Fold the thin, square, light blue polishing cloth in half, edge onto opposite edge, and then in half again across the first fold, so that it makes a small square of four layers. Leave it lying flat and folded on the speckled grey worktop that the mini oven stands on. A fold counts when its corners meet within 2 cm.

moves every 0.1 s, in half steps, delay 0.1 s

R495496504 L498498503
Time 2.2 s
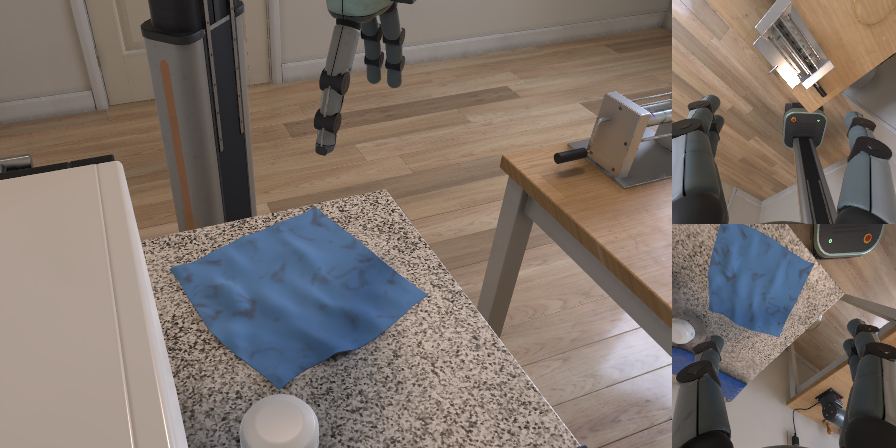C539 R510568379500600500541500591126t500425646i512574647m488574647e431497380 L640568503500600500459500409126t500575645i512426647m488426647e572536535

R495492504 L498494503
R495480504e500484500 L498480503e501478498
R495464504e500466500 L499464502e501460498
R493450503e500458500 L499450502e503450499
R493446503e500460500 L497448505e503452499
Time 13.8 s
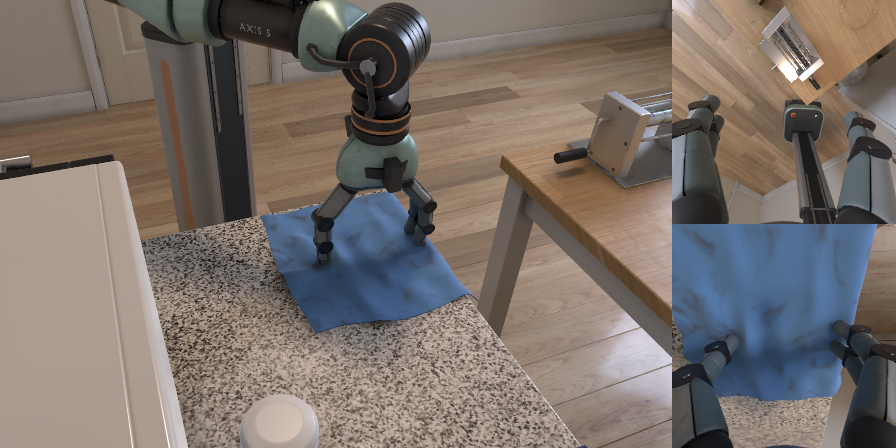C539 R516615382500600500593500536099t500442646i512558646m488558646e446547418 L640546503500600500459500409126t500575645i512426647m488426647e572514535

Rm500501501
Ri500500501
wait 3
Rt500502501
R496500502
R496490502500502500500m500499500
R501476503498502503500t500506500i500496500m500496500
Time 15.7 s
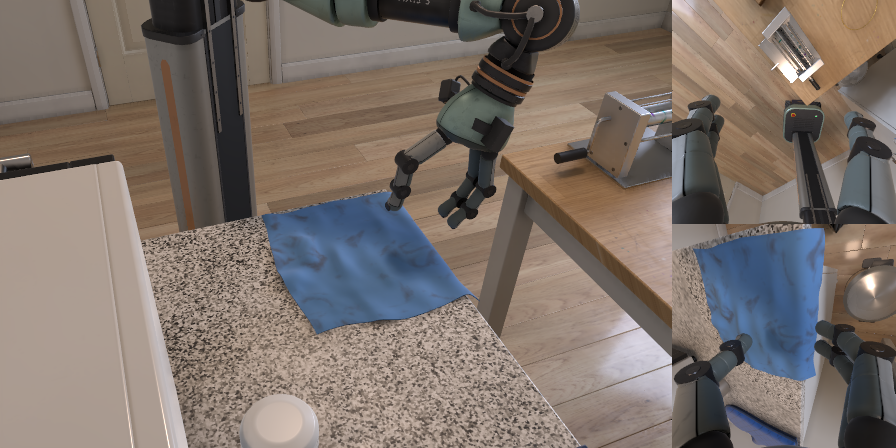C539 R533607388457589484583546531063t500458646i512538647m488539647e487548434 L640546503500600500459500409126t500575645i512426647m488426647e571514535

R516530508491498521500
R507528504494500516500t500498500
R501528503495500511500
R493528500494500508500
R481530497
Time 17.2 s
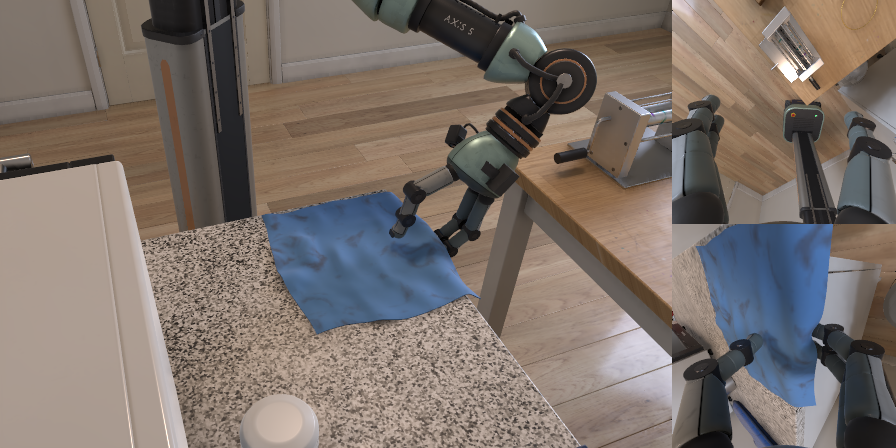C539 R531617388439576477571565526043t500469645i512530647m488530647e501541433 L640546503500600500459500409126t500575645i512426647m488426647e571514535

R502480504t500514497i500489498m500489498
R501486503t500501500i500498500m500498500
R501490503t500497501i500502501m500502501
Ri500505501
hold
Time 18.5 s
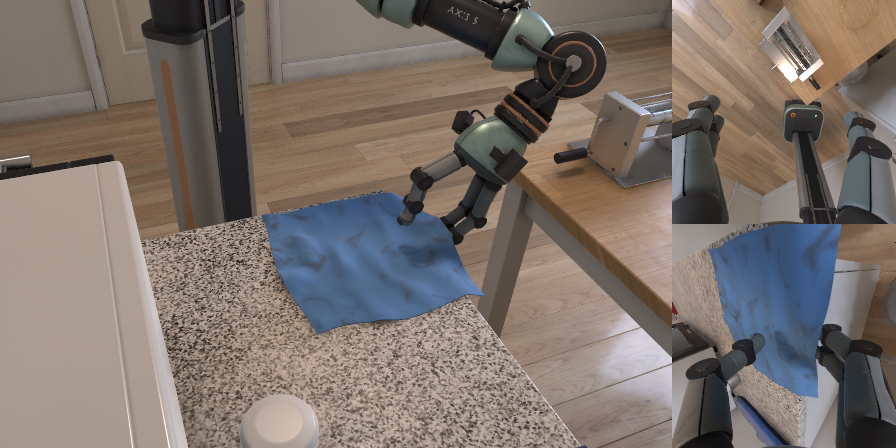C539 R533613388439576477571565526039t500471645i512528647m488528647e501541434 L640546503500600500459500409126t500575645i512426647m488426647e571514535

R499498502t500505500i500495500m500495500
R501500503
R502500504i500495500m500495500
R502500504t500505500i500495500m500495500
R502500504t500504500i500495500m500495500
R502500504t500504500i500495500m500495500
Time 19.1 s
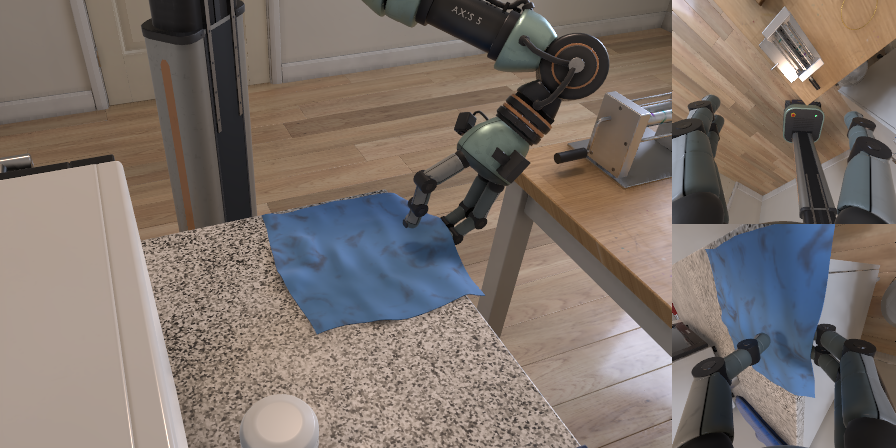C539 R534614389439576477571565526025t500478645i512521647m488521647e502540434 L640546503500600500459500409126t500575645i512426647m488426647e571514535

R501500503t500504500i500495500m500495500
R501500503t500504500i500495500m500495500
R502500504t500504500i500495500m500495500
R502500504t500504500i500495500m500495500
R501500503t500504500i500495500m500495500
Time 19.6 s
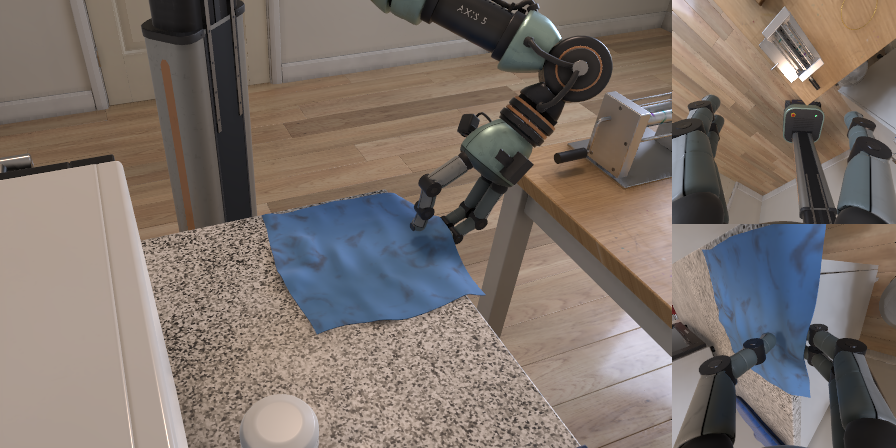C539 R535615389439576477571565526014t500483645i512514647m488514647e504539434 L640546503500600500459500409126t500575645i512426647m488426647e571514535

R501502503t500504500i500495500m500494500
R503500502t500504500i500495500m500494500
R502498504t500504500i500495500m500494500
R498498503t500504500i500495500m500494500
Rt500504501i500495500m500494500
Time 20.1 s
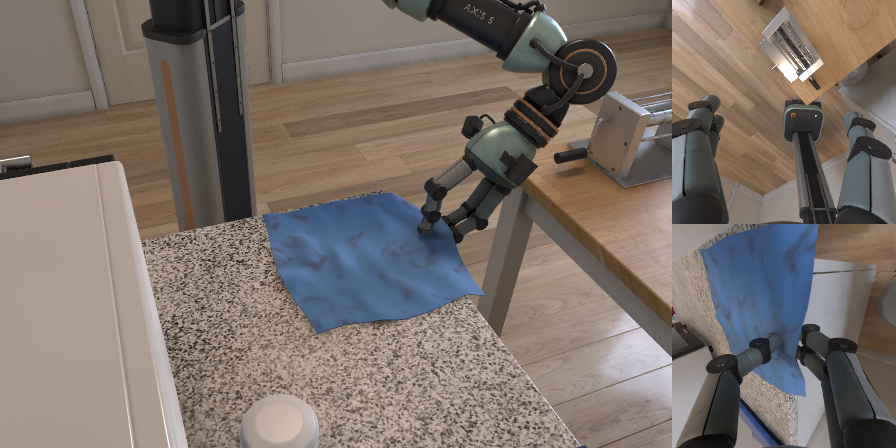C539 R536615390439576477571565526000t500490645i512507647m488506647e506537433 L640546503500600500459500409126t500575645i512426647m488426647e571514535

Rt500504501i500495500m500494500
Rt500505500i500494500
Rt500507499
Rt500505497i500496498m500495497
Rt500510495i500493496m500492496
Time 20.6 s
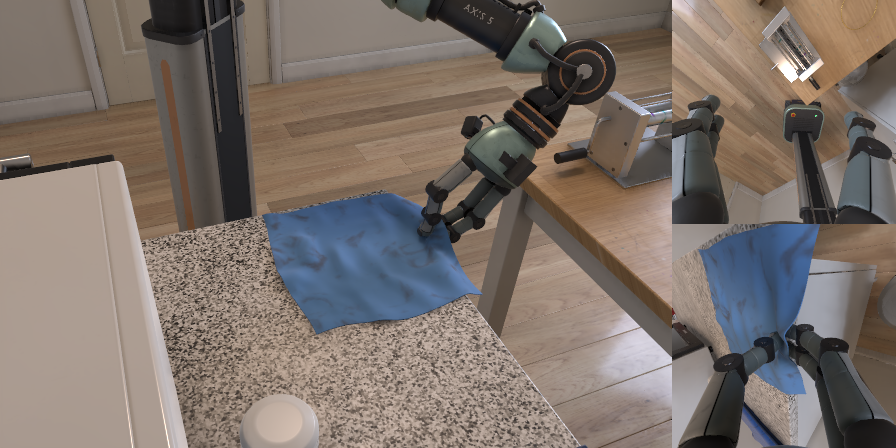C539 R536616390439576477571565526000t500492647i512504648m488504648e506537433 L640546503500600500459500409126t500575645i512426647m488426647e571514535

Rt500514493i500489494m500489494
Rm500489495
Rt500514494
hold
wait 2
R488490497503500495500
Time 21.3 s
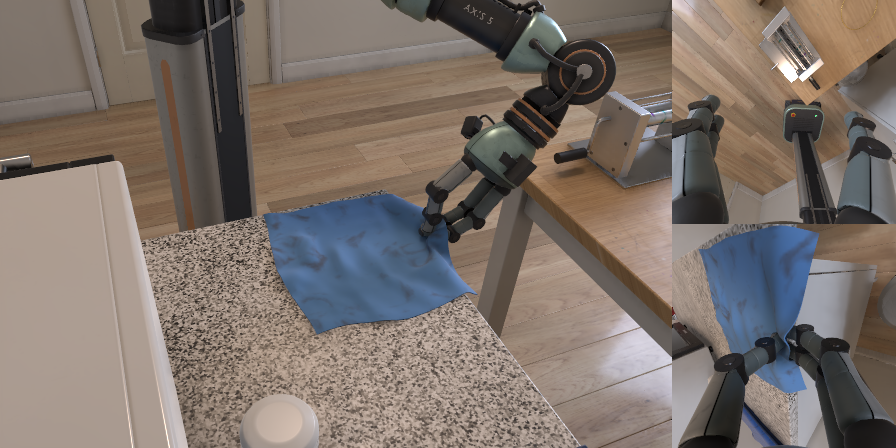C539 R536616390439576477571565526000t500494646i512503647m488503648e506537433 L640546503500600500459500409126t500575645i512426647m488426647e571514535

R476484493505500489500
R466480489506500484500
R460480488506500480500
R455480484509500475500
R455482484512500472500
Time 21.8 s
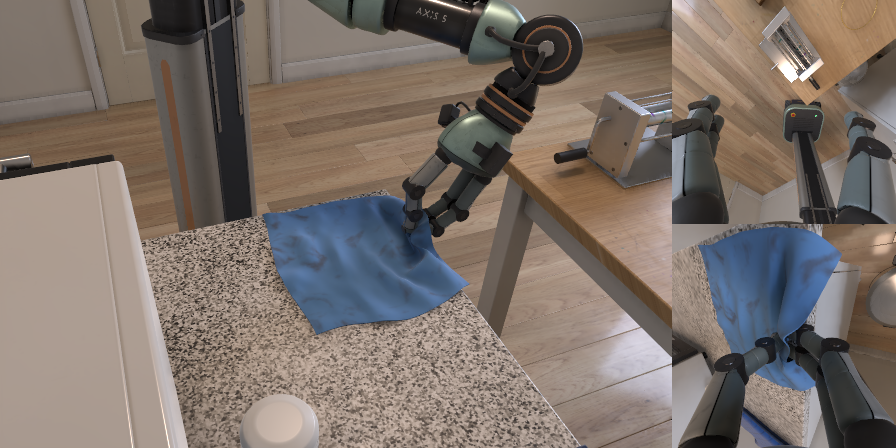C539 R529612387450585481579553529000t500494646i512503647m488503648e491547434 L640546503500600500459500409126t500575645i512426647m488426647e571514535

R453486483512500472500
R453490483510500471500
R453492483511500469500
R457492486513500470500
R460494488511500473500
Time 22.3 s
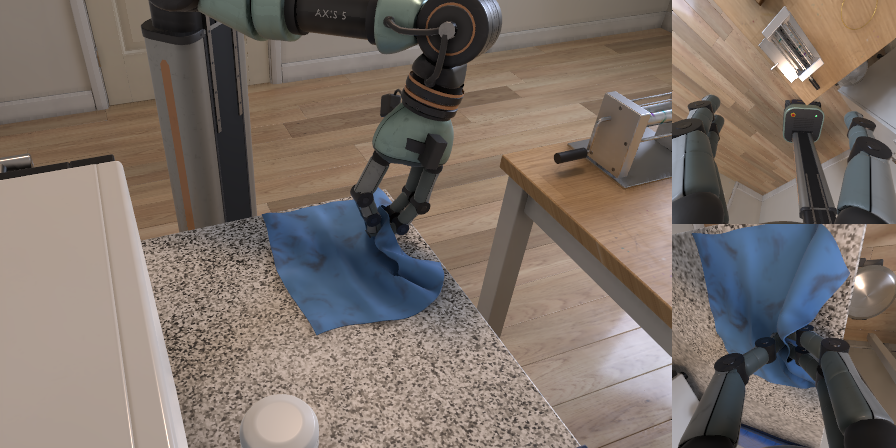C539 R517609383476597490590526534000t500494646i512503647m488502648e463551426 L640546503500600500459500409126t500575645i512426647m488426647e571514535

R466496489509500479500
R482498495506500487500
R494498498
hold
hold
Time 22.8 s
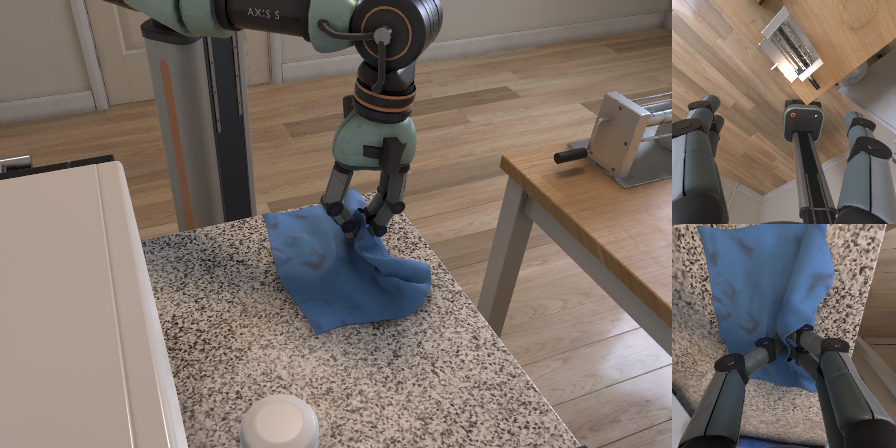C539 R512609381489599496593512535000t500494646i512503647m488502648e447547418 L640546503500600500459500409126t500575645i512426647m488426647e572514535

hold
hold
R485498497503500492500
R474500492506500484500
R463500490508500477500
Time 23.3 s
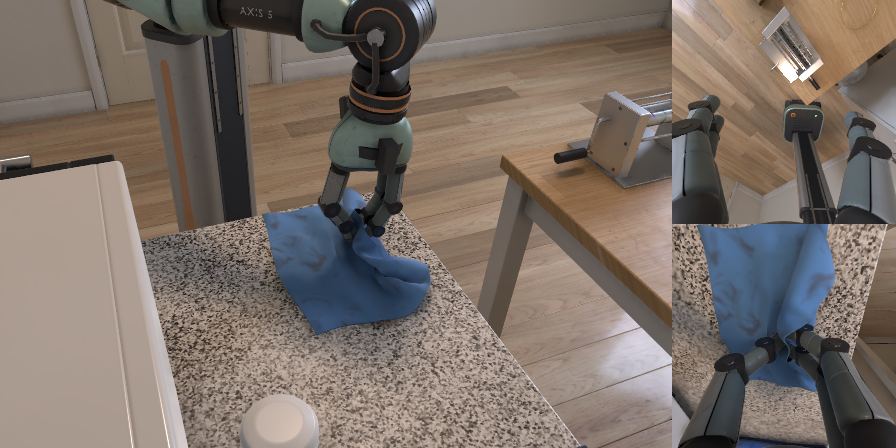C539 R510609380494600498593507535000t500494646i512503647m488502648e441544415 L640546503500600500459500409126t500575645i512426647m488426647e571514535

R460502488511500473500
R457504486512500472500
R456506487512500472500
R460508488509500475500
R463510487507502478500
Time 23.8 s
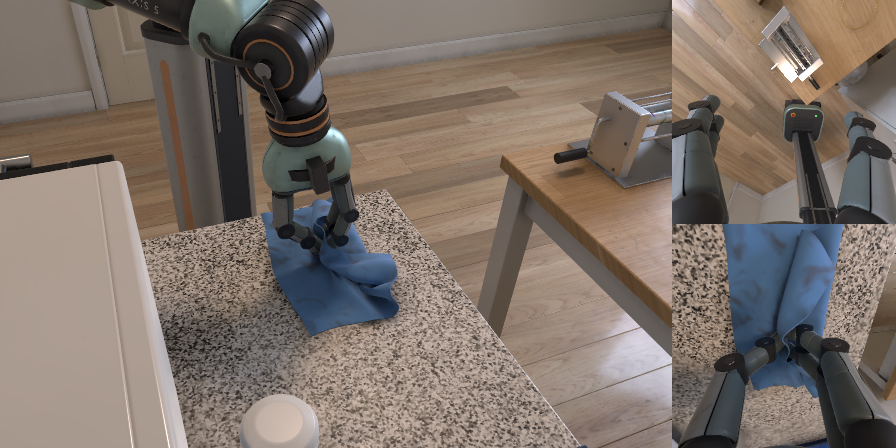C539 R501611376516598507592483535000t500494646i512503647m488502648e424528404 L640546503500600500459500409126t500575645i512426647m488426647e572514535

R468510491
R474510492502500494500
R485506497
hold
hold
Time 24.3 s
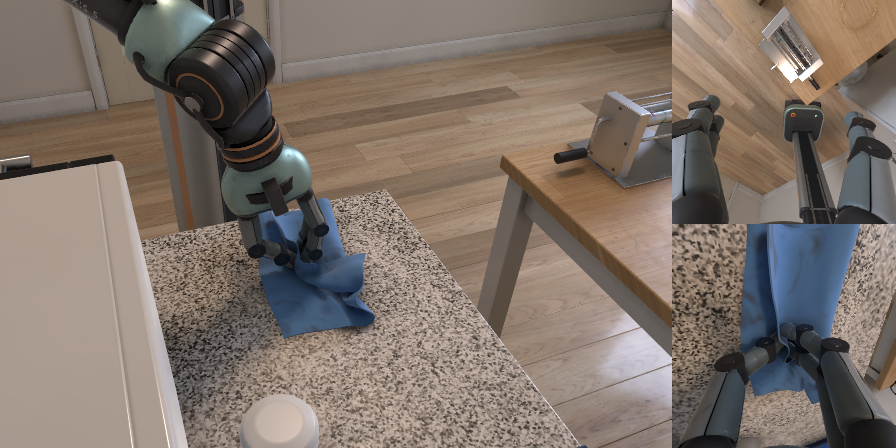C539 R495614374525596509590474534000t500494646i512503647m488502647e418519400 L640546503500600500459500409126t500575645i512426647m488426647e572514535

hold
hold
hold
R499498504
hold
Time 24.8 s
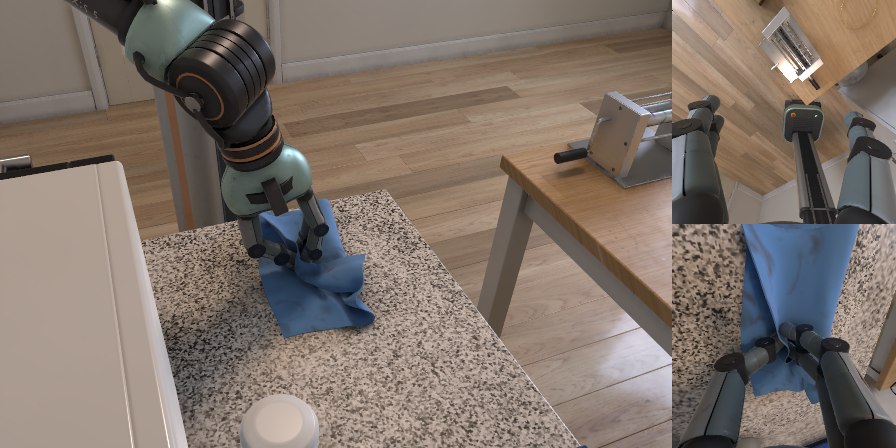C539 R495614374524597509590474534000t500494646i512503647m488502647e418519400 L640546503500600500459500409126t500575645i512426647m488426647e572514535

hold
hold
R496496502
R494496501t500506496i500497498m500496497
R493496500t500494499i500509500m500509499
R493494500t500485499i500517500m500518499
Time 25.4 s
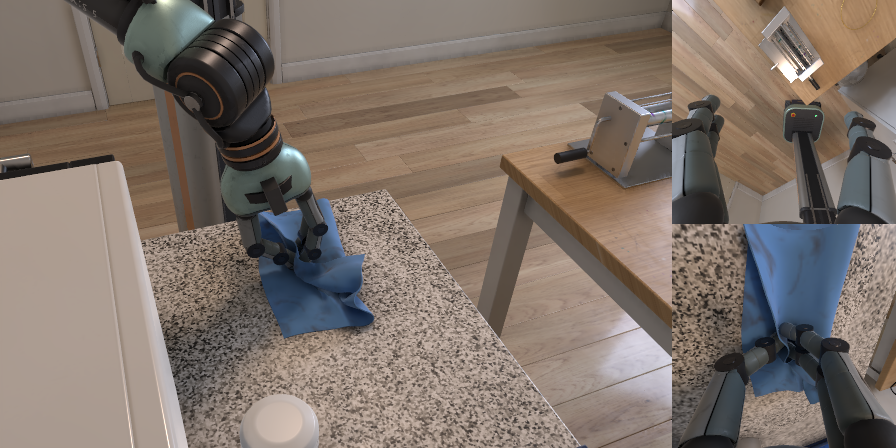C539 R494613374524597509590474534000t500494646i512503647m488502647e417519400 L640546503500600500459500409126t500575645i512426647m488426647e572514535

R493494500t500484500i500518500m500519500
R493494500
R491496499t500495500i500506500m500506500
R490494501t500499500
R492490502499500502500
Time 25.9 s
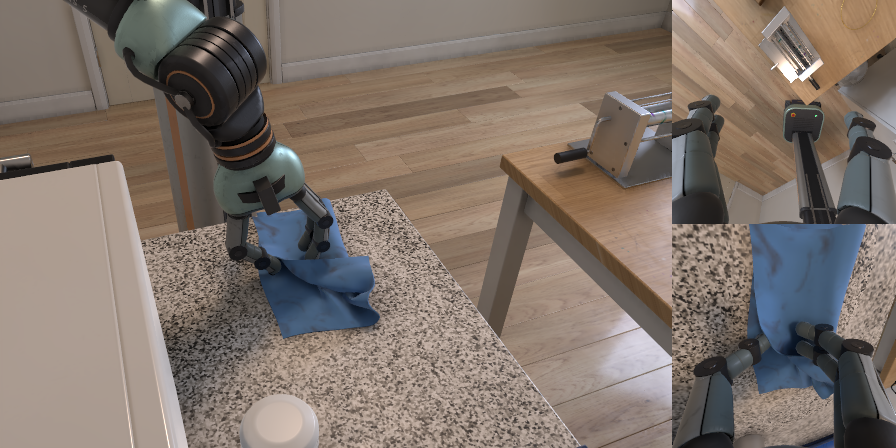C539 R493613373524597509590474534026t500478645i512521647m488521647e417516399 L640546503500600500459500409126t500575645i512426647m488426647e572514535

R494484501497500505500t500496500i500505500m500504500
R499472502496500509500t500493500i500507500m500507500
R502462504496500514500m500506500
R506460506493500517500
R508466506493500517500
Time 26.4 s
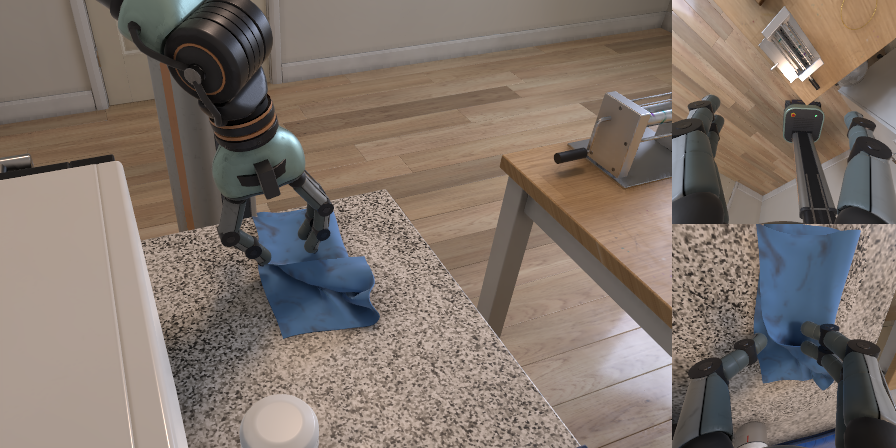C539 R492608373518598507592481534037t500472645i512527647m488527646e417510395 L640546503500600500459500409126t500575645i512426647m488426647e572514535

R504478505
hold
R498496503499500502500
hold
R499498502500500500500
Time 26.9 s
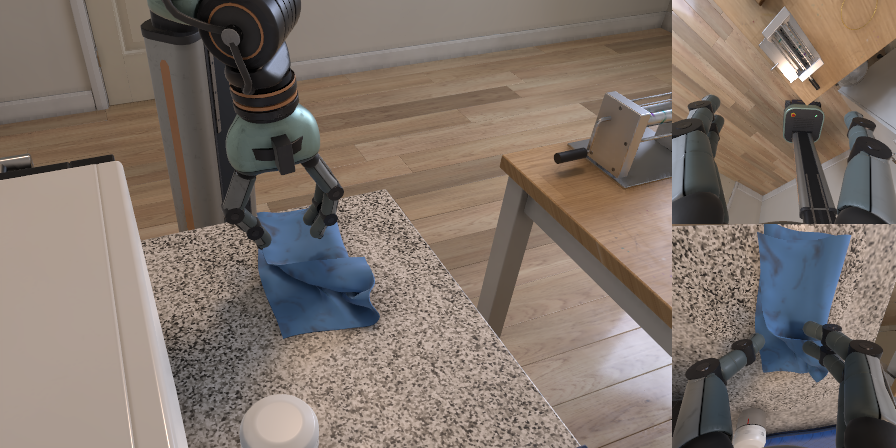C539 R493603373510599504593490535040t500471645i512528647m488528646e419510394 L640546503500600500459500409126t500575645i512426647m488426647e572514535

hold
hold
R497496505497512493500t500496500i500504500m500505500
R496494507493524488500t500488500i500512500m500512500
R494494508493530486500
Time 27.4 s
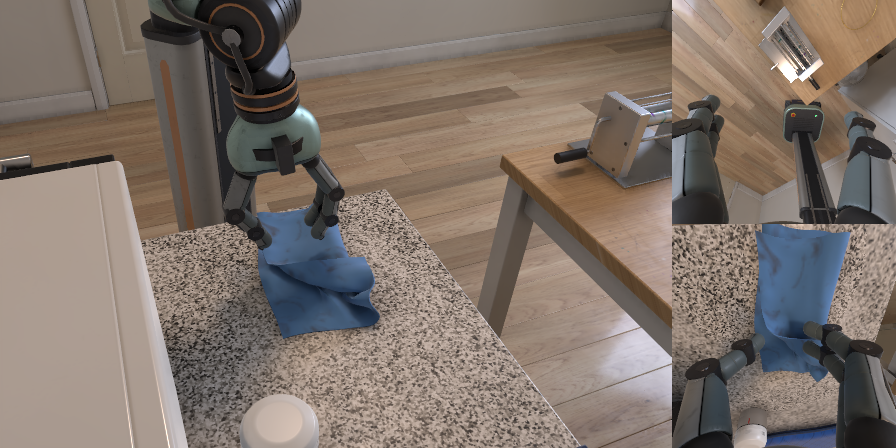C539 R493603373512599503594488532041t500470645i512529647m488529647e418509394 L640546503500600500459500409126t500575645i512426647m488426647e572514535

R499494509491532484500
R500494507491534484500
R500494507492534483500
R502496508492532483500
R502496508492534483500
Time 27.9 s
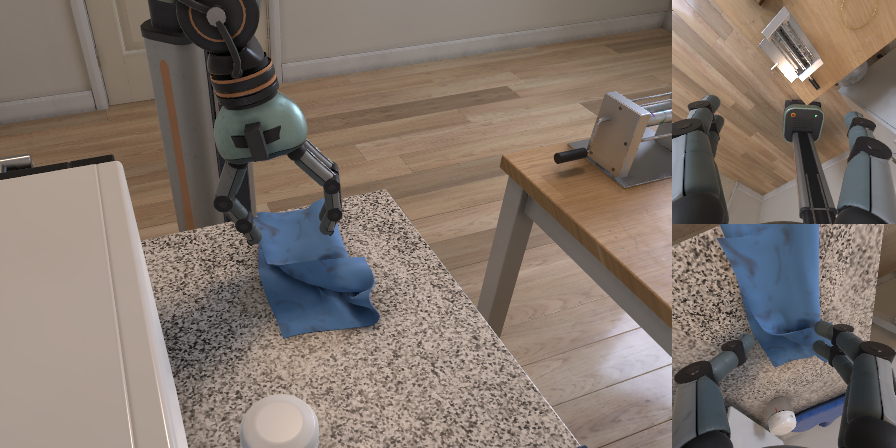C539 R493603374524596489597476504063t500459645i512540647m488539646e419494388 L640546503500600500459500409126t500575645i512426647m488426647e572514535

R501494506491534484500
R501494506491534484500
R502496504492536483500
R505498503492534483500
R505498503491534484500
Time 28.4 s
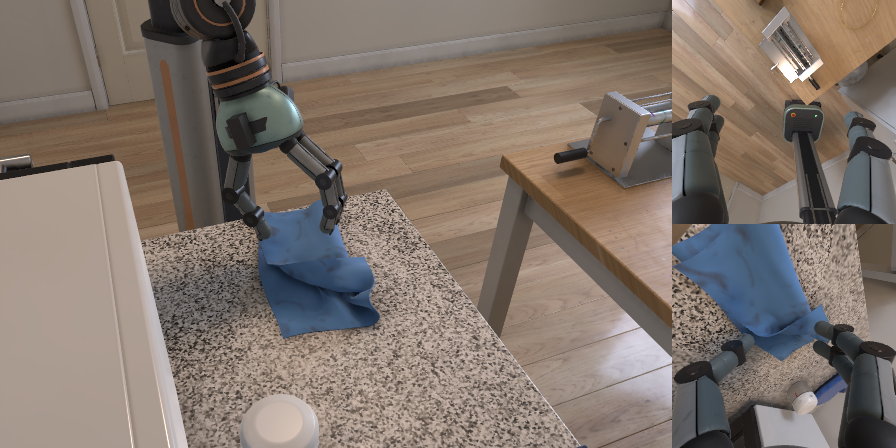C539 R495602375533591473589461476063t500459645i512540647m488540646e414498392 L640546503500600500459500409126t500575645i512426647m488426647e572514535

R505498503489534483500
R504500501489532483500
R504500501491532484500
R504502501491534484500
R507502500491534484500
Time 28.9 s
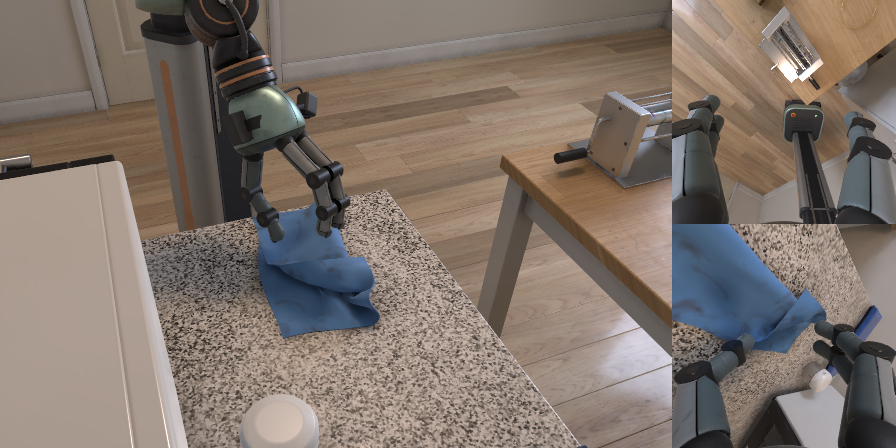C539 R496603374535582455571446455063t500459645i512540647m488540646e407515407 L640546503500600500459500409126t500575645i512426647m488426647e572514535

R506502499491532484500
R506504499491534484500
R507506497491534484500
R505506496489532483500
R503506495489532483500
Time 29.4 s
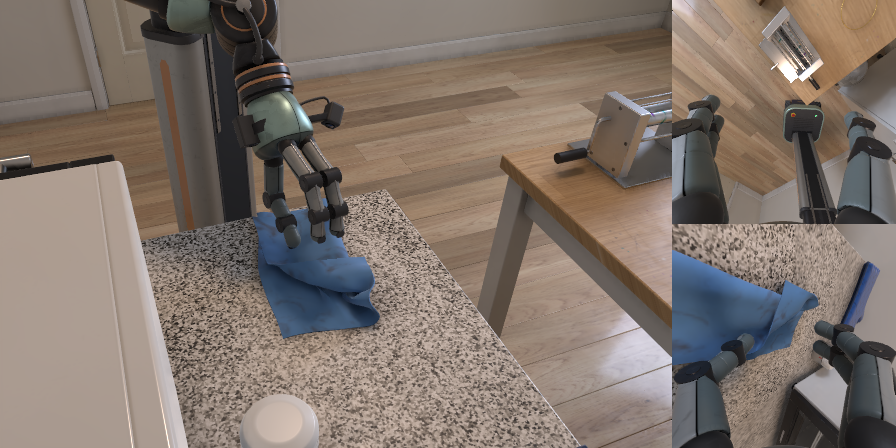C539 R499604373528573437542432440063t500459645i512540647m488540646e410535429 L640546503500600500459500409126t500575645i512426647m488426647e572514535

R504506493491532484500
R504508493493530486500
R504508493493526488500
R509506487496516492500
R512504479
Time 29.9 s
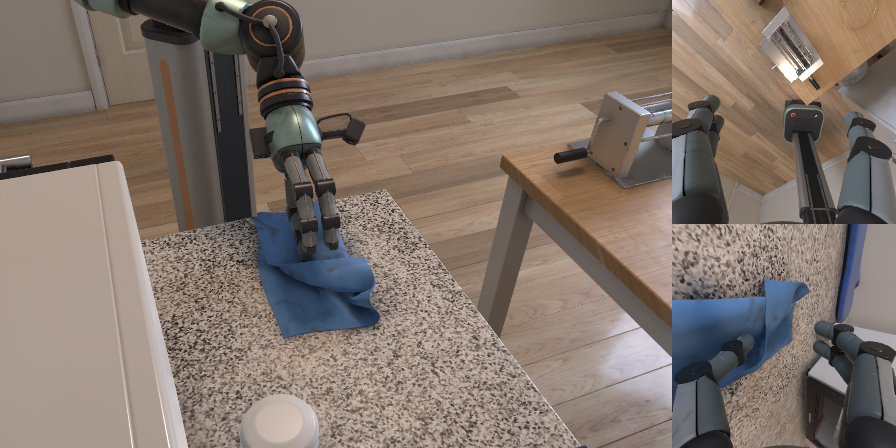C539 R500606370519565427517424437063t500459645i512540647m488540646e417544438 L640546503500600500459500409126t500575645i512426647m488426647e572514535

R515502474
R518498473
R516496477
R513494484
R509486487
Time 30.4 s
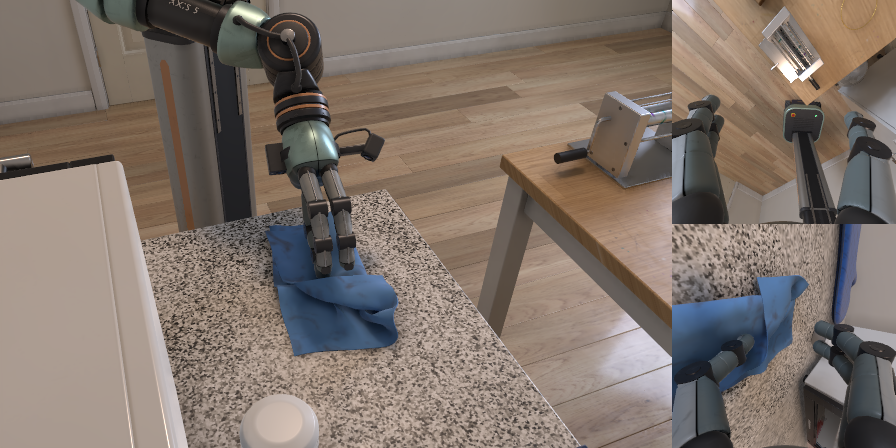C539 R504607364518564426515423437063t500459645i512540647m488540646e422546434 L640546503500600500459500409126t500575645i512426647m488426647e572514535

R504478486
R501478484503500502500
R499482483506500502500
R501488488504500501500
hold
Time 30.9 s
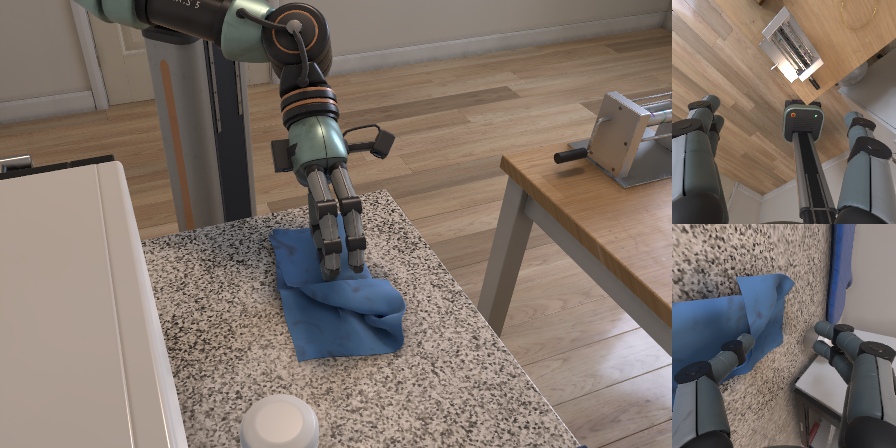C539 R506603359518566427515425436063t500459645i512540647m488540646e423544428 L640546503500600500459500409126t500575645i512426647m488426647e572514535

hold
hold
R501488510500514500500t500505500i500495500m500495500
R504482515503528499500
R512486515503534499500t500505500i500495500m500495500
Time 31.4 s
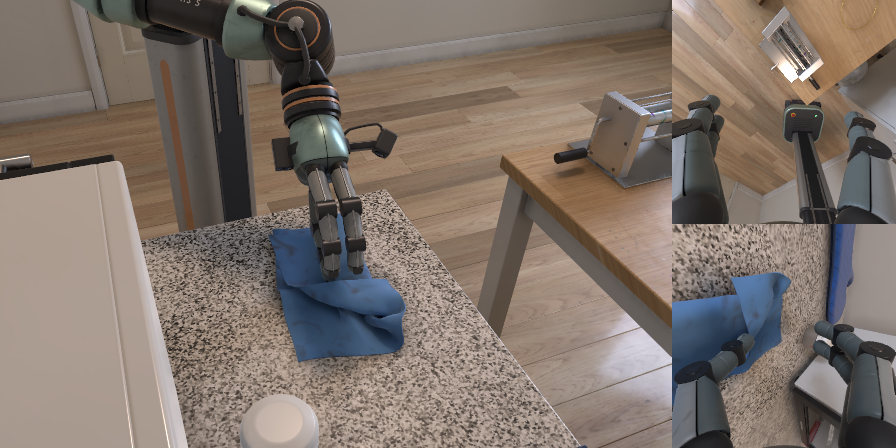C539 R506601359512567427511426434060t500461645i512538647m488538647e426546429 L640546503500600500459500409126t500575645i512426647m488426647e572514535

R517492514500536500500t500505500i500495500m500495500
R523494516500538500500t500505500i500495500m500495500
R526496515503540499500t500503500i500498500m500498500
R527500513503540499500t500506499i500495499m500495499
R528502509501538498500t500502500i500498500m500498500
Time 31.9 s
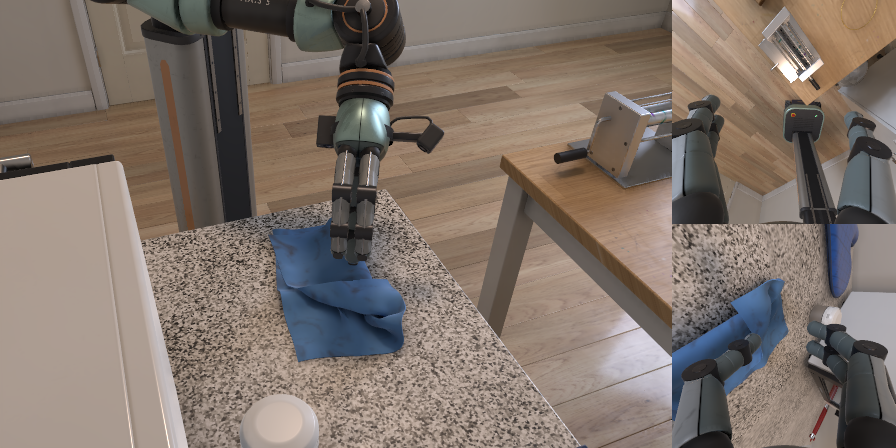C539 R510600363489569428489427432048t500467645i512532647m488532647e443553436 L640546503500600500459500409126t500575645i512426647m488426647e572514535

R528502504501538498500t500505499i500495499m500496499
R529502500503538499500t500499500i500501500m500501500
R527502496503538499500
R523504494501538498500
R524508492501538498500m500501501
